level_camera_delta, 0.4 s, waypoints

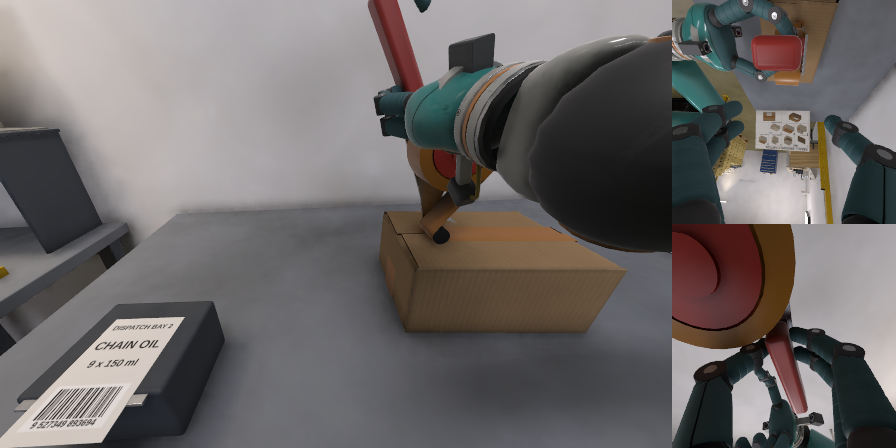R 91 -12 318, -10 -11 99, -95 29 -7, 17, tips 0 -20 145, 12 12 146, -12 16 146. L 104 -129 328, 57 82 -6, 2 6 100, 86, tips 0 52 145, 12 -51 146, -12 -51 146. Base. Head 0 26. Camera 1072, 0 44 90, 100 0 0

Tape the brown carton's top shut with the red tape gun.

R435512499499499487485t500522490i500489496m500479491 L500501501500500500499t500500500i500500500m500500500
